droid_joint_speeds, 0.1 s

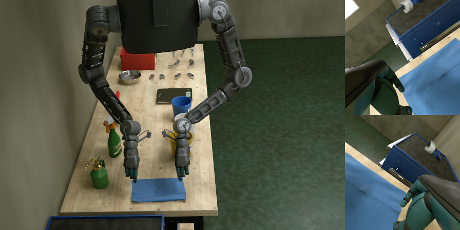R joints -30 16 -25 100 -35 -41 60, 284 -177 61, 1 -1 -100, 99 -16 1, 19, tips 14 23 124, 15 71 125, 6 43 74, -10 40 66. L joints 5 22 -69 90 -25 -55 74, 315 22 63, 0 0 -100, -99 16 0, 19, tips 15 -23 124, 15 -70 126, 6 -43 74, -10 -40 66. Torso joints 738. Base. Camera 1765 -173 1300, -84 10 -53, 15 99 -5

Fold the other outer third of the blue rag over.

[-0.05, -0.01, 0.00, 0.03, -0.06, 0.00, 0.02, 0.80, 0.000, 0.000, 0.000, 0.000, 0.000, 0.000, 0.000, 0.000, 0.000, 0.000, 0.000, 0.000, -0.03, -0.01, -0.02, -0.01, -0.06, 0.00, 0.05, 0.80, 0.000, 0.000, 0.000, 0.000, 0.000, 0.000, 0.000, 0.000, 0.000, 0.000, 0.000, 0.000, 0.002, 0.000, 0.000, 0.00]
